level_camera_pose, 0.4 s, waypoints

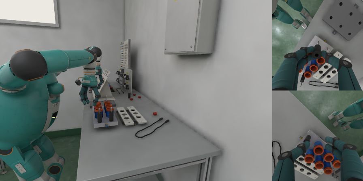R -237 234 728, -2 100 1, -89 -2 45, 40, tips 0 -29 146, 12 28 147, -12 28 147. L -269 203 970, -2 100 -2, 63 3 78, 15, tips 0 17 145, 12 -16 147, -12 -14 146. Base. Camera 390, 1 22 98, 100 -2 0
R441558432498600501411498545040t500500500i500500500m500500500 L433551492498600498563503578015t500500500i500500500m500500500 B500500500

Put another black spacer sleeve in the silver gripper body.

R441559432498600501411498545040 L433555492498600498563503578000t500492497i500508497m500505498
